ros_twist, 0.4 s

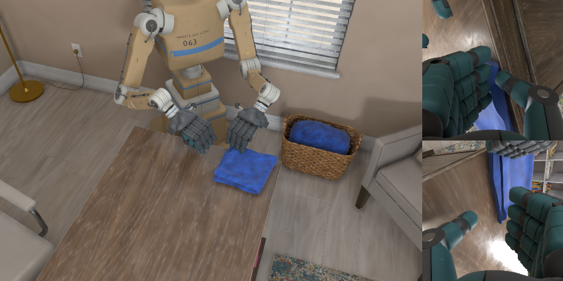R 667 -251 855, 68 41 -61, 56 24 79, 47, tips 0 -38 180, 43 35 184, 14 35 184, -14 35 184, -43 35 184. L 701 -92 812, 26 -71 -65, -22 61 -76, 4, tips 0 17 180, 43 -12 183, 14 -12 183, -14 -12 183, -43 -12 183. Camera 1728 -751 2145, -61 31 -73, 45 89 0

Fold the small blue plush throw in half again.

right_twist: {linear: {x: 0.000, y: 0.000, z: 0.000}, angular: {x: 0.00, y: 0.00, z: 0.00}}
right_gripper: {position: 0.048}
right_thumb: {thumb_x: 0.000, thumb_y: 0.000, thumb_z: 0.000}
right_index: {index_x: 0.000, index_y: 0.000, index_z: 0.000}
right_middle: {middle_x: 0.000, middle_y: 0.000, middle_z: 0.000}
right_ring: {ring_x: 0.000, ring_y: 0.000, ring_z: 0.000}
right_little: {little_x: 0.000, little_y: 0.000, little_z: 0.000}
left_twist: {linear: {x: -0.001, y: 0.003, z: -0.003}, angular: {x: 0.00, y: 0.00, z: 0.00}}
left_gripper: {position: 0.000}
left_thumb: {thumb_x: 0.000, thumb_y: 0.002, thumb_z: -0.001}
left_index: {index_x: 0.000, index_y: 0.020, index_z: 0.002}
left_middle: {middle_x: 0.000, middle_y: 0.020, middle_z: 0.002}
left_ring: {ring_x: 0.000, ring_y: 0.007, ring_z: 0.002}
left_little: {little_x: 0.000, little_y: 0.020, little_z: 0.002}
